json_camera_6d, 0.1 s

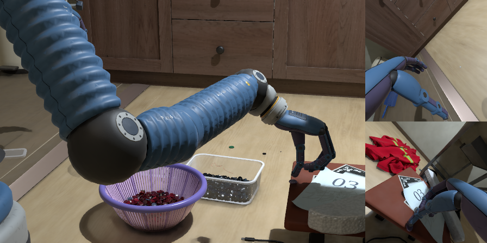R 289 105 1334, 26 92 29, 94 -17 -30, 23, tips 20 -3 142, 19 34 129, 5 35 128, -9 29 116. L -345 -228 1926, 2 94 34, -28 34 -90, 116, tips 15 27 139, 23 -111 142, 6 -111 142, -11 -112 137. Camera 781, -2 -94 -35
{"right": {"position": [0.289, 0.105, 1.334], "rotation": [0.224, -0.346, 0.911, 0.940, -0.171, -0.295], "gripper": 0.023, "thumb": [0.020, -0.003, 0.142], "index": [0.019, 0.034, 0.129], "middle": [0.005, 0.035, 0.128], "ring": [-0.009, 0.029, 0.116]}, "left": {"position": [-0.345, -0.228, 1.926], "rotation": [0.960, 0.076, -0.268, -0.278, 0.337, -0.900], "gripper": 0.116, "thumb": [0.015, 0.027, 0.139], "index": [0.023, -0.111, 0.142], "middle": [0.006, -0.111, 0.142], "ring": [-0.011, -0.112, 0.137]}}

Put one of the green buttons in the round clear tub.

{"right": {"position": [0.298, 0.104, 1.346], "rotation": [0.224, -0.344, 0.912, 0.939, -0.174, -0.296], "gripper": 0.023, "thumb": [0.020, -0.003, 0.142], "index": [0.019, 0.034, 0.130], "middle": [0.005, 0.035, 0.128], "ring": [-0.009, 0.029, 0.116]}, "left": {"position": [-0.346, -0.227, 1.926], "rotation": [0.960, 0.075, -0.269, -0.278, 0.338, -0.899], "gripper": 0.116, "thumb": [0.015, 0.027, 0.139], "index": [0.023, -0.111, 0.142], "middle": [0.006, -0.111, 0.142], "ring": [-0.011, -0.112, 0.137]}}
